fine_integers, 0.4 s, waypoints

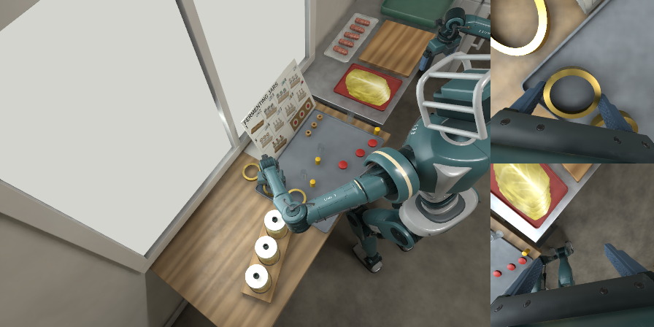R 379 -335 285, 0 0 -100, -17 -99 0, 110. L 387 485 21, 0 0 -100, -49 -87 0, 91. Base. Camera -214 710 1400, 49 -11 -87, -49 -86 -16
37873,-33502,28543,-31281,2680,-31,11000,38749,48476,2068,30344,-8032,-19,9138,0,0,0

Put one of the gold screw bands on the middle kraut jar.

37873,-33497,28545,-31281,2682,-30,11000,35308,50797,13211,30926,-5715,4,8200,-2,0,0
